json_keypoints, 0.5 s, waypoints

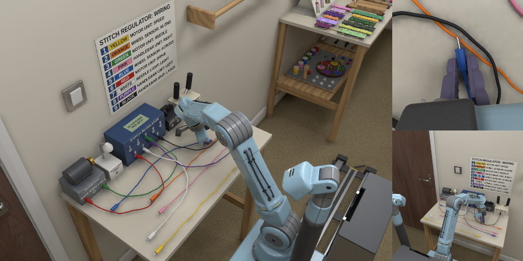R 506 -177 865, -27 -30 -91, -75 66 0, 12. Base. Camera -134 749 1939, 44 -59 -67, -80 -59 -1
{"arm": {"points": [537.5, -140.1, 974.8, 517.7, -187.3, 865.1, 493.4, -166.1, 865.1]}, "base": [0.0, 0.0, 0.000]}

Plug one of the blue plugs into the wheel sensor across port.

{"arm": {"points": [537.1, -140.3, 980.9, 512.7, -183.5, 871.1, 497.6, -170.3, 871.2]}, "base": [0.0, -0.6, 0.000]}
